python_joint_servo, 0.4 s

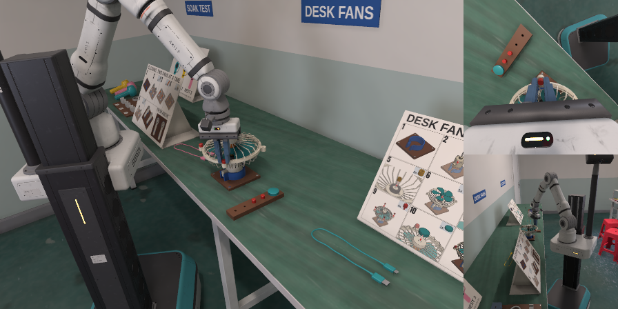R joints 115 29 113 0 37 -100, -149 -439 130, -1 0 -100, 26 97 -1, 11. Torso joints 523. Base. Camera -1034 -479 603, 89 2 -46, -4 -99 -11
arm.servo_j([2.013, 0.512, 1.974, -0.007, 0.650, -1.749])
arm.gripper.move(0.011)
torso.move(0.523)
base.move(0.000, 0.000, 0.000)

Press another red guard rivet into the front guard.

arm.servo_j([2.010, 0.508, 1.976, -0.004, 0.652, -1.748])
arm.gripper.move(0.024)
